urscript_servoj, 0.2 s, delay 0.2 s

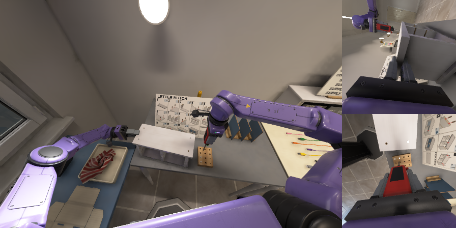R joints 119 72 67 133 66 106 -47, 373 -241 286, -1 0 -100, 95 -30 -1, 46. L joints 76 28 50 48 61 -109 -7, 531 119 164, -24 -97 1, 0 -1 -100, 16. Torso joints 843. Base. Head -10 48. Camera 127 -14 758, 66 -12 -74, -17 -98 0
servoj([2.0804, 1.2546, 1.1607, 2.3214, 1.1555, 1.8481, -0.8157]) # right
rq_move(130) # right
servoj([1.3291, 0.4850, 0.8764, 0.8345, 1.0654, -1.8997, -0.1182]) # left
rq_move(213) # left
set_torso([0.843])
set_base([0.000, 0.000, 0.0000])
set_head([-0.1758, 0.8388])

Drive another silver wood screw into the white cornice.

servoj([1.8882, 1.2705, 1.1124, 2.3263, 1.0310, 1.6740, -0.7306]) # right
rq_move(157) # right
servoj([1.3229, 0.4810, 0.8766, 0.8249, 1.0655, -1.9030, -0.1177]) # left
rq_move(255) # left
set_base([0.000, 0.000, 0.0003])
